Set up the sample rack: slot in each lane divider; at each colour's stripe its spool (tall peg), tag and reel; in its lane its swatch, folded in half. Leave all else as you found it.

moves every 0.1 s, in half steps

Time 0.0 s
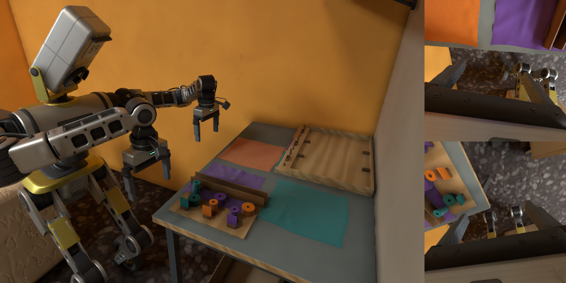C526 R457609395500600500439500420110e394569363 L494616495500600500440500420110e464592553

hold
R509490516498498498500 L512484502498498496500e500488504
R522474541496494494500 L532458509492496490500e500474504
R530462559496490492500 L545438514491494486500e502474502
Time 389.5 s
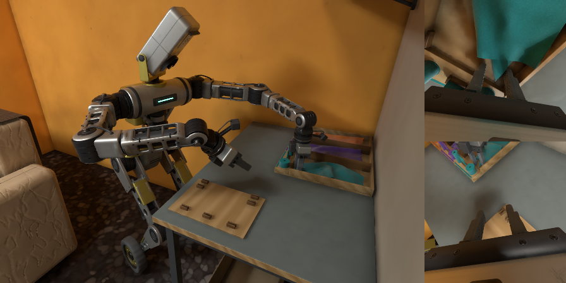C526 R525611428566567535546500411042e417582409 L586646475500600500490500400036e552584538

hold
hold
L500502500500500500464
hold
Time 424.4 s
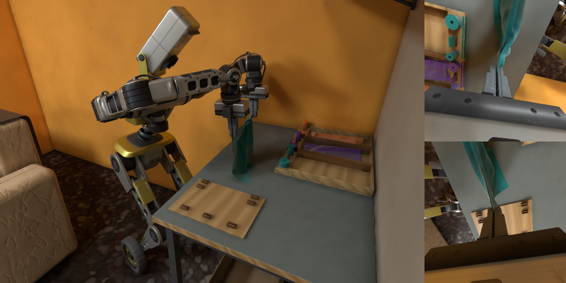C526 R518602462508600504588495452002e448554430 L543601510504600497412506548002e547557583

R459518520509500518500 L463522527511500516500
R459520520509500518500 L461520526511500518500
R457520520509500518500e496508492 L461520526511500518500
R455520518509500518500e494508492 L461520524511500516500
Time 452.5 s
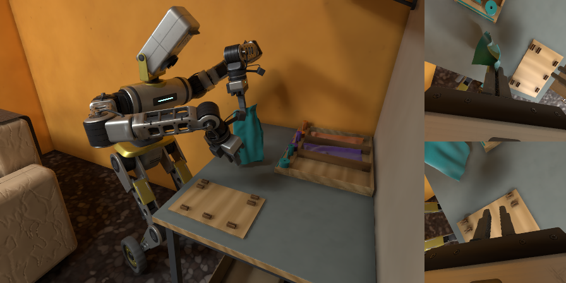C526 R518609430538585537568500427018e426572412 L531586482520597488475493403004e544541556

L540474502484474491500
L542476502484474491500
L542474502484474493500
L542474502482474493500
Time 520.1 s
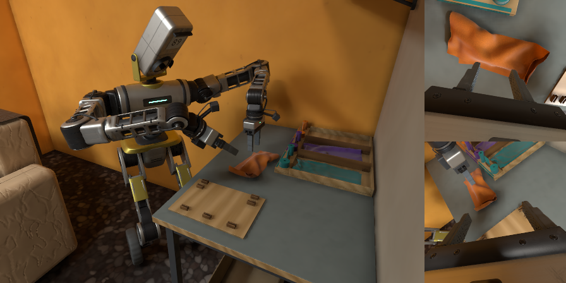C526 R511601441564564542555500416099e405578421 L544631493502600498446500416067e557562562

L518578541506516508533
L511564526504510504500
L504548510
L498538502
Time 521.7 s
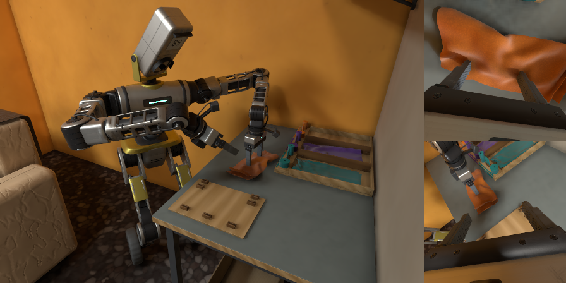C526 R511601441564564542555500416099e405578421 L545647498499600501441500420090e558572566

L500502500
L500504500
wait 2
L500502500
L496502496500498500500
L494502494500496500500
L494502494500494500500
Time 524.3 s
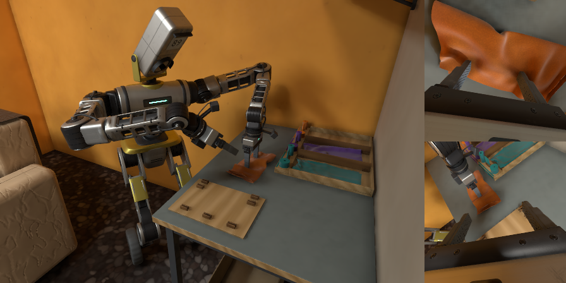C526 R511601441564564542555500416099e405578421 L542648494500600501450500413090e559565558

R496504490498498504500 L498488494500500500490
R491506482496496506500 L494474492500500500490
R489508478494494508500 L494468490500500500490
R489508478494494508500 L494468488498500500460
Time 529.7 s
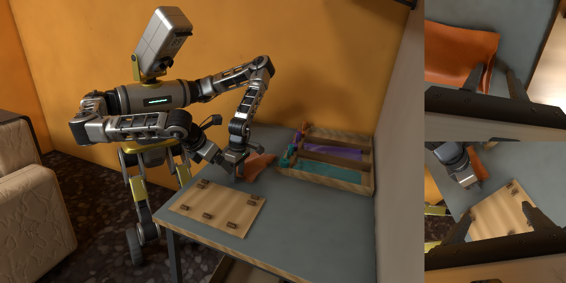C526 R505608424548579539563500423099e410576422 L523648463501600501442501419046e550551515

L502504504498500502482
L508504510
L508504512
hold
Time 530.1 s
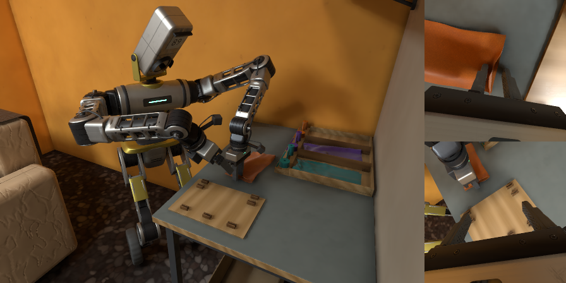C526 R505608424548579539563500423099e410576422 L524648464500600500441500419028e551552517

L504504504
hold
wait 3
L504504504502500500486
L508504510
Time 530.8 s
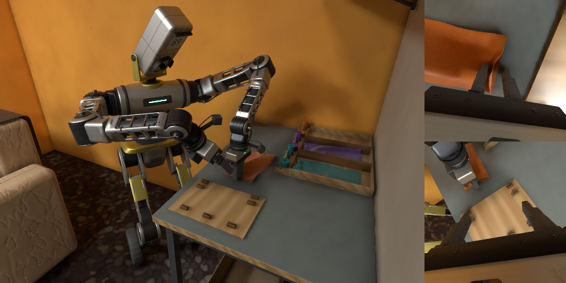C526 R505608424548579539563500423099e410576422 L524648465500600500441500419028e551552518

L510504512
hold
hold
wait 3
L504504504500500500493
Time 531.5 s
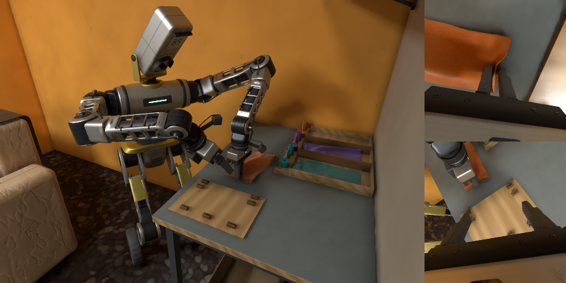C526 R505608424548579539563500423099e410576422 L525648466500600500441500419014e552552519

L506502508500500500493
L508502510500498498495
L506504506
L504504502502500500500
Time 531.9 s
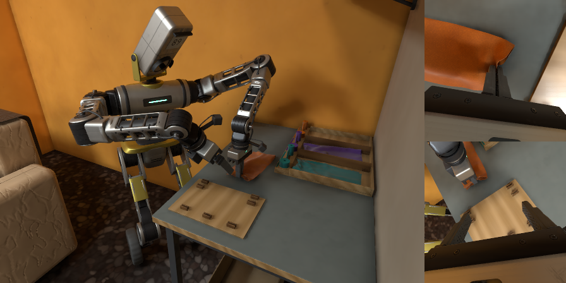C526 R505608424548579539563500423099e410576422 L526647467500600499442499419002e552551520

L502504502
hold
hold
hold
L502498500502500498540
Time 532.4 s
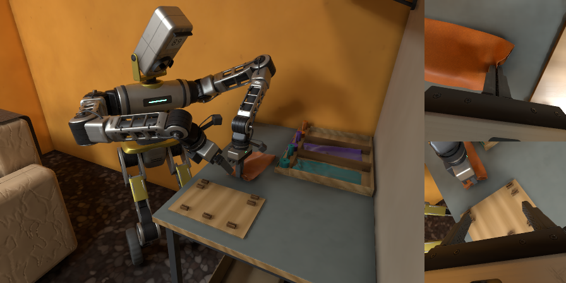C526 R505608424548579539563500423099e410576422 L526647467500600500442500419003e552552520

L502492498504500496540
L500490494504500496529
L500492494
L498494496502500498500
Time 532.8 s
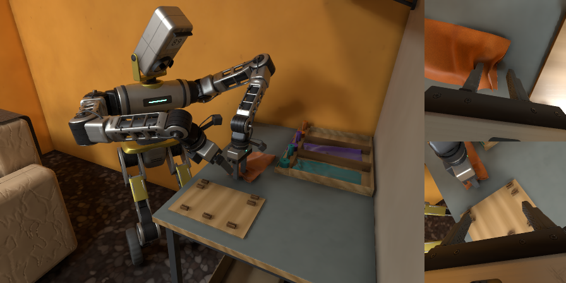C526 R505608424548579539563500423099e410576422 L526646466502600502442503419046e551550519

L498494496502500498500
L498494494502500498500
L500496494502500498500
L500498498
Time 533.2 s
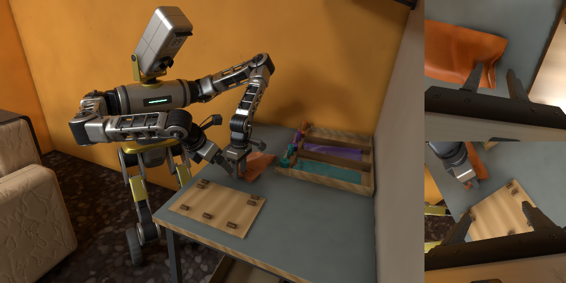C526 R505608424548579539563500423099e410576422 L526645465503600504442505419046e550550517

hold
hold
L500506504500494500500
L500510508500490500500
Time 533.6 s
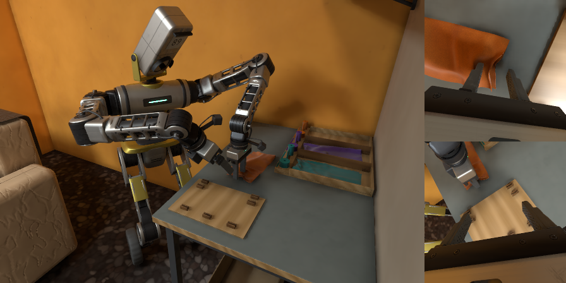C526 R505608424548579539563500423099e410576422 L526645466503600504444505417046e550550517

L500512510500488500500
L500512510500490500500
L500508506502494500500
L500504502
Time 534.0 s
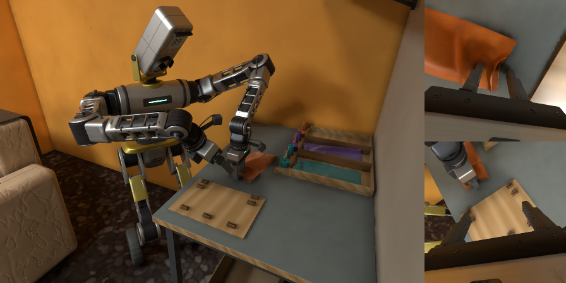C526 R505608424548579539563500423099e410576422 L526647467503600505449506414046e550550517

hold
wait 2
L500502500
L500506500
L500508500
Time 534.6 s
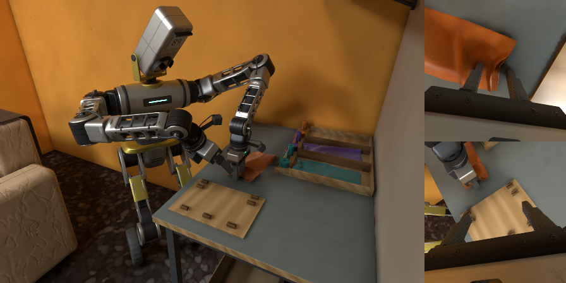C526 R505608424548579539563500423099e410576422 L526648467503600505449506414046e550550516

L500508500
hold
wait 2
L502508504500498500489
L506506508
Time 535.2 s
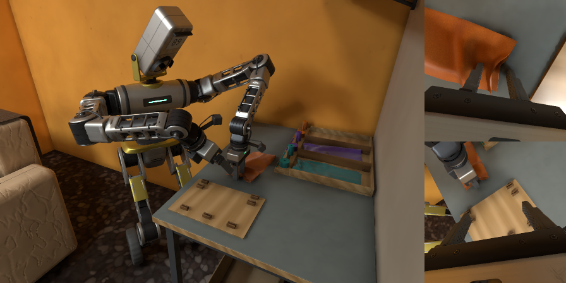C526 R505608424548579539563500423099e410576422 L525648467502600504449505414041e550550517

L508506510502500498500
hold
hold
hold
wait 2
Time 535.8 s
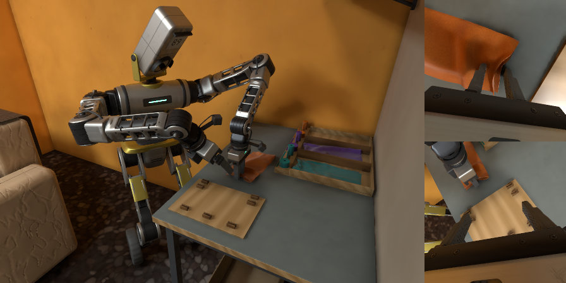C526 R505608424548579539563500423099e410576422 L526648468503600504449505414035e551550518

L506506508502500500487
L507506514
L506506512
L504506508502500498500
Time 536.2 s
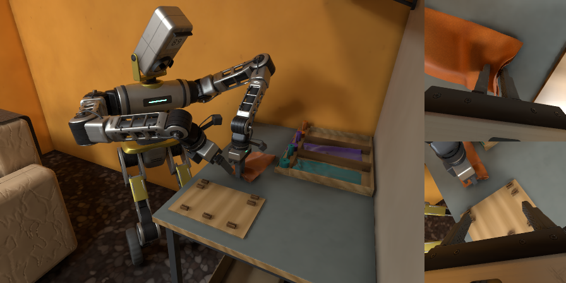C526 R505608424548579539563500423099e410576422 L527648469503600504449505414021e551550519

hold
hold
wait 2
L504506506502500500490
L506506510
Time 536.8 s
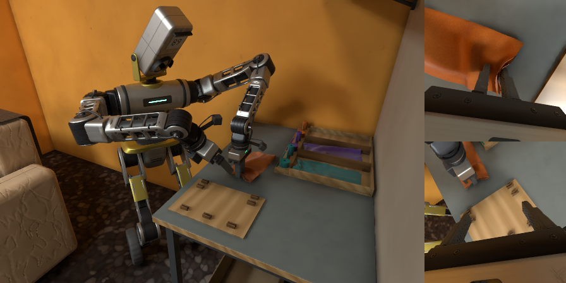C526 R505608424548579539563500423099e410576422 L527648470503600505449506414017e551550519

L506506510
L504506508500500500497
hold
hold
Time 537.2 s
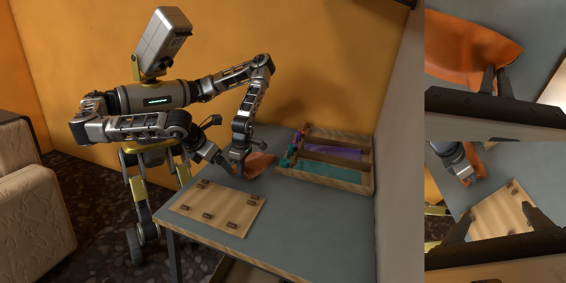C526 R505608424548579539563500423099e410576422 L528648470503600504449505414010e552550520

L500500500500500500500
hold
hold
L500502502500500500505
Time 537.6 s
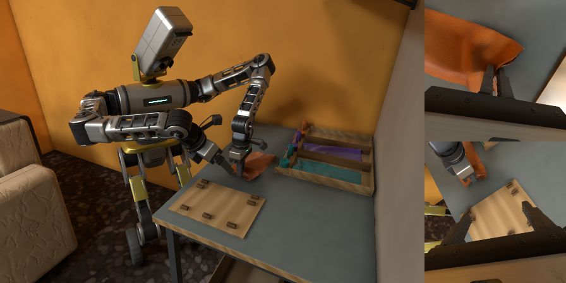C526 R505608424548579539563500423099e410576422 L528648470503600504449505414009e552550520

hold
L500500500500500500497
hold
hold
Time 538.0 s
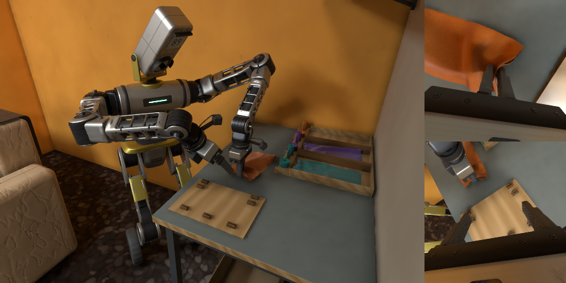C526 R505608424548579539563500423099e410576422 L528648470503600504449505414011e552550520

hold
L500502500500500500494
L502502502500500500494
L502506504
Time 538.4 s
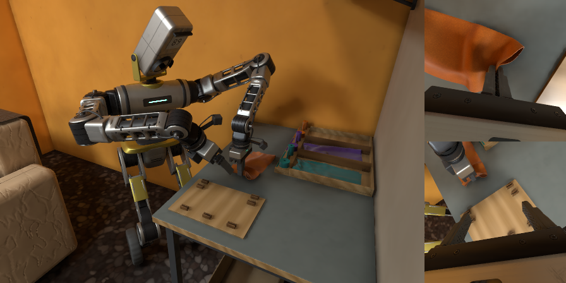C526 R505608424548579539563500423099e410576422 L528647470503600504449505414003e552550521

hold
L500506504
hold
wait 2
L500494506502500502500
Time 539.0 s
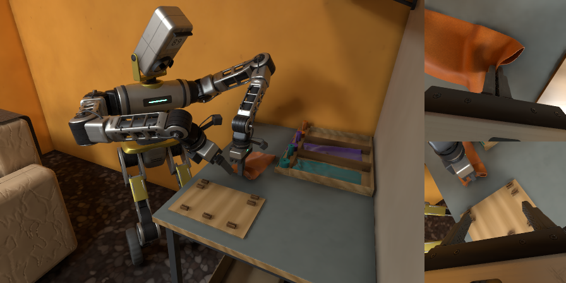C526 R505608424548579539563500423099e410576422 L528647471503600503449505414003e552550521

L502484508
L504478508500500502500
L506474508498500502500
L508470510
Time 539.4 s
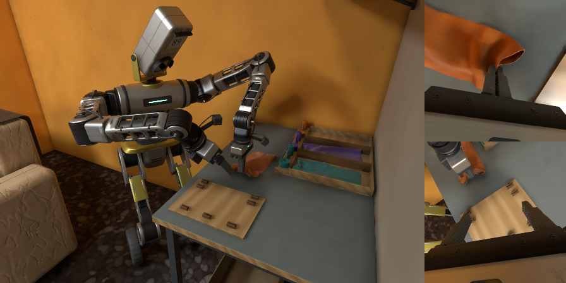C526 R505608424548579539563500423099e410576422 L529643472502600503449504414003e553549526

L509464514498500500500
L511464518498502498500
L513464519496502498500
L513464519496500498500
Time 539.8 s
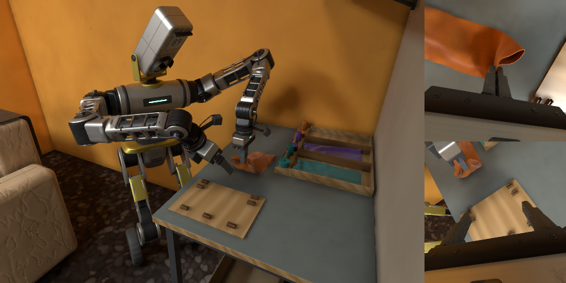C526 R505608424548579539563500423099e410576422 L531636476503600501448502414003e553547535

L513462519496500498500
L511462516498502498500
L509462516498502498500
L513458523496502496500
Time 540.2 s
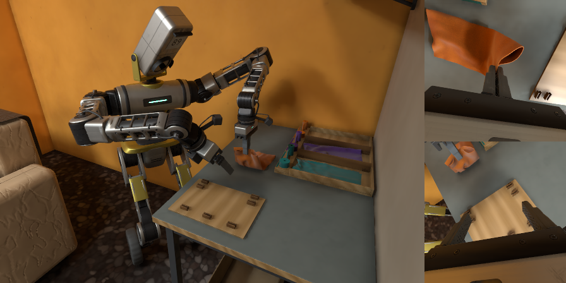C526 R505608424548579539563500423099e410576422 L534627480504600498447501415003e554546544

L519456531496502494500
L519456531496504492500
L517458529498504492500
L519456529498504492500
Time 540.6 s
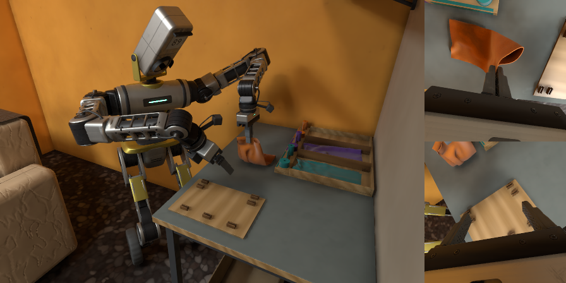C526 R505608424548579539563500423099e410576422 L538618486509599495446501416003e553549556

L519456531498504494500e502530548
L519456529496502494500
L519454527496502492500
L521454531498504490500
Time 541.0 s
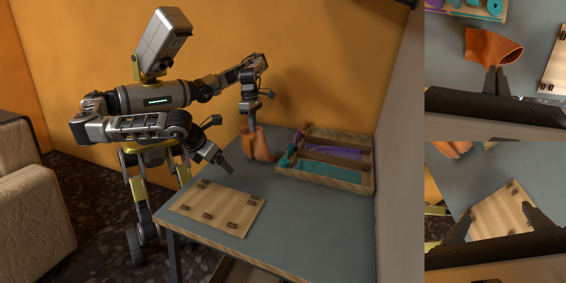C526 R505608424548579539563500423099e410576422 L542608492514599492444501417003e554555566

L525456533498506490500
L527456531498508492500
L527456529498508492500
L525458529498506490500
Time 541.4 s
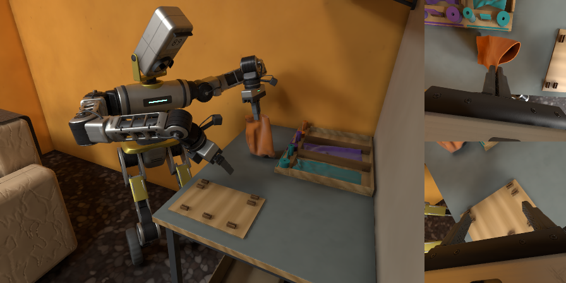C526 R505608424548579539563500423099e410576422 L547598499520597489439504421003e554564572

L525460529498506490500
L521466527498506492500
L517472523498504494500
L515474521498504494500
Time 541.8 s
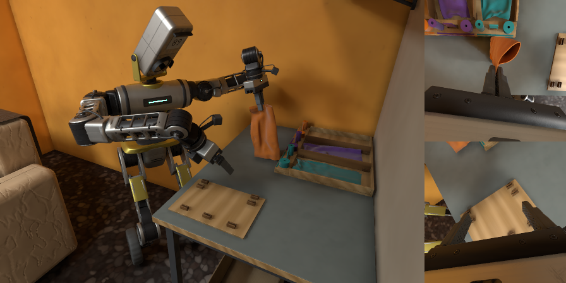C526 R505608424548579539563500423099e410576422 L551591505525596486436506423003e555572573

L515474519500506494500e496502512
L519476515500508492500e489486520
L521478515500508492500e487484521
L521476517500510492500e487488521
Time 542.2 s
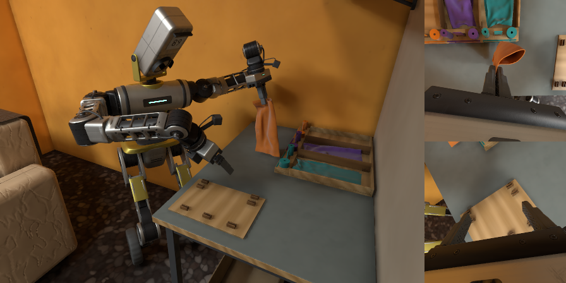C526 R505608424548579539563500423099e410576422 L555585508529594485433509426003e553572576

L523472517500512490500e485484525
L527466519500514490500e479476533
L529462521500514490500e472470537
L521472517500510492500e477478527
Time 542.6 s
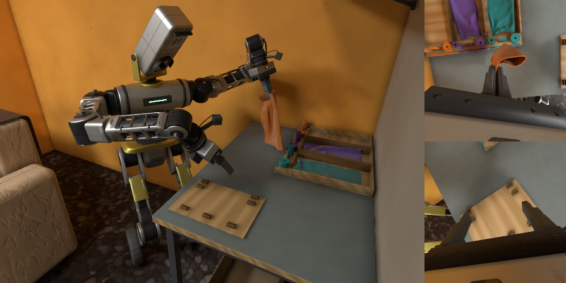C526 R505608424548579539563500423099e410576422 L561578513534592482427514433003e549567583

L510486508e490490512
hold
L500500500500500498500
hold
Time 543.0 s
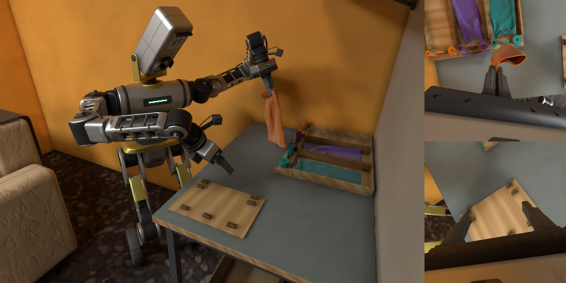C526 R505608424548579539563500423099e410576422 L562577514536592481426516435003e547566584

L500500500500500500500
hold
hold
hold
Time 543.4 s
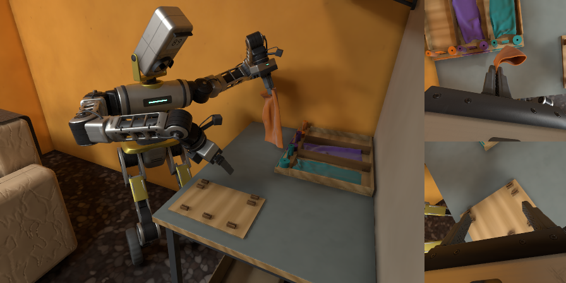C526 R505608424548579539563500423099e410576422 L562577514536592481426516435003e547566584

hold
hold
hold
hold
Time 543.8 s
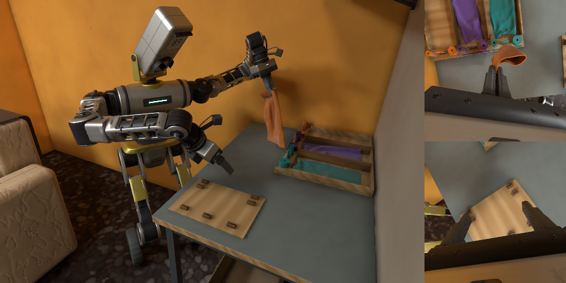C526 R505608424548579539563500423099e410576422 L562577514536592481426516435003e547566584

hold
hold
hold
hold
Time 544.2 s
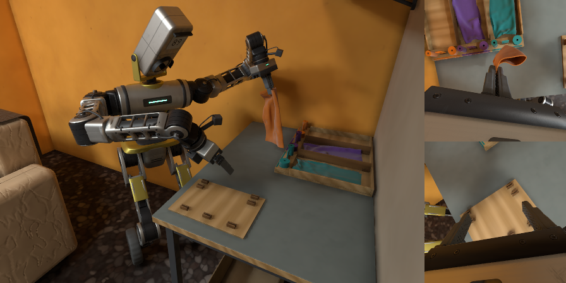C526 R505608424548579539563500423099e410576422 L562577514536592481426516435003e547566584

hold
hold
hold
hold
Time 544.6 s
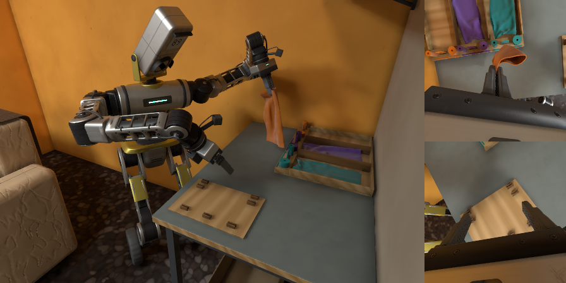C526 R505608424548579539563500423099e410576422 L562577514536592481426516435003e547566584

hold
hold
hold
hold
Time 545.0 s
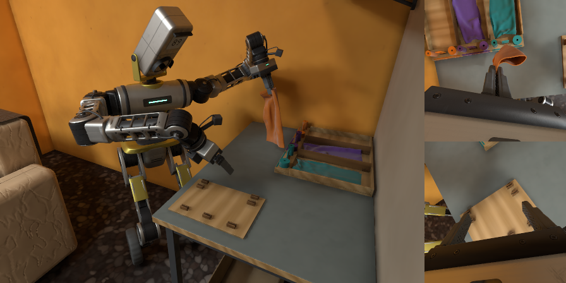C526 R505608424548579539563500423099e410576422 L562577514536592481426516435003e547566584

hold
hold
hold
L526486509504512492500e483484517
L551474520509524484500e467468533
